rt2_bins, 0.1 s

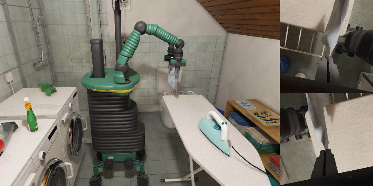R 492 -156 1096, 0 0 -100, 100 2 0, 2. L 489 68 1086, 0 -5 -100, -100 -2 0, 2. Base. Camera 123 -1508 1524, 5 92 -38, 100 -5 0

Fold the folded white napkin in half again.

0 128 130 128 127 128 128 252 128 130 128 127 128 128 245 128 119 128
